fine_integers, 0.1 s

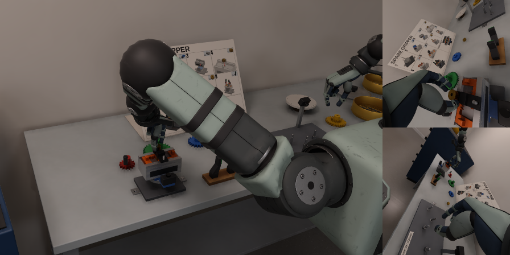R 431 -281 1018, 0 -1 -100, 42 91 -1, 10, tips 12 23 104, 12 56 105, 5 37 62, -8 34 55. L 521 261 947, 0 -1 -100, -80 60 -1, 29, tips 12 -18 104, 20 -60 105, 5 -60 105, -8 -33 55. Base. Camera -291 611 1520, 75 -42 -51, -46 -89 6
43074,-28073,101813,-6826,-30650,121,1017,1239,2330,10423,1244,5555,10522,508,3658,6183,-847,3356,5547,52108,26121,94711,14075,-28010,173,2901,1239,-1849,10446,2028,-5999,10545,506,-6020,10481,-815,-3345,5505,0,0,0

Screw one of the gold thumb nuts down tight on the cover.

43051,-28083,101817,-6828,-30649,122,1020,1245,2313,10425,1217,5527,10515,498,3671,6208,-846,3355,5557,52123,26087,94751,13984,-28137,214,2388,1239,-2249,10445,2028,-5599,10545,506,-5720,10481,-813,-3345,5515,1,-3,0
